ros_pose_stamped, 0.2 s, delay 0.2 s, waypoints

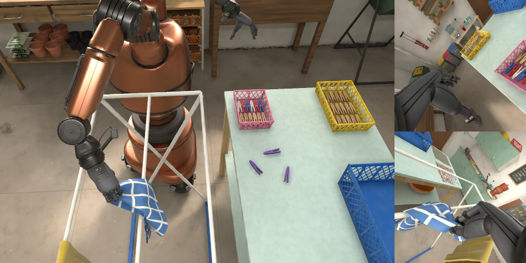R -28 -745 1078, 5 -5 -100, 53 -85 7, 0, tips 12 29 106, 18 41 105, 3 42 106, -10 38 103. L 428 -32 1080, 0 0 -100, -100 0 0, 81, tips 13 10 103, 18 -89 104, 3 -89 105, -11 -90 102. Camera 185 -1111 1814, 2 61 -79, 100 -5 -1
right_pose: {position: {x: -0.0276, y: -0.7448, z: 1.0778}, orientation: {x: 0.961, y: 0.274, z: 0.018, w: 0.031}}
right_gripper: {position: 0.0000}
right_thumb: {thumb_x: 0.0117, thumb_y: 0.0293, thumb_z: 0.1057}
right_index: {index_x: 0.0183, index_y: 0.0406, index_z: 0.1050}
right_middle: {middle_x: 0.0034, middle_y: 0.0415, middle_z: 0.1059}
right_ring: {ring_x: -0.0103, ring_y: 0.0384, ring_z: 0.1025}
left_pose: {position: {x: 0.4280, y: -0.0323, z: 1.0801}, orientation: {x: 0.707, y: -0.707, z: 0.000, w: 0.000}}
left_gripper: {position: 0.0806}
left_thumb: {thumb_x: 0.0126, thumb_y: 0.0103, thumb_z: 0.1033}
left_index: {index_x: 0.0177, index_y: -0.0890, index_z: 0.1043}
left_middle: {middle_x: 0.0034, middle_y: -0.0895, middle_z: 0.1053}
left_ring: {ring_x: -0.0106, ring_y: -0.0901, ring_z: 0.1021}

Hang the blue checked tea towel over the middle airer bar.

right_pose: {position: {x: -0.0268, y: -0.7446, z: 0.9910}, orientation: {x: 0.961, y: 0.275, z: 0.007, w: 0.012}}
right_thumb: {thumb_x: 0.0152, thumb_y: 0.0555, thumb_z: 0.0952}
right_index: {index_x: 0.0159, index_y: 0.0274, index_z: 0.0986}
right_middle: {middle_x: 0.0040, middle_y: 0.0342, middle_z: 0.1020}
right_ring: {ring_x: -0.0103, ring_y: 0.0383, ring_z: 0.1025}
left_pose: {position: {x: 0.4288, y: -0.0325, z: 1.0794}, orientation: {x: 0.707, y: -0.707, z: 0.000, w: 0.000}}
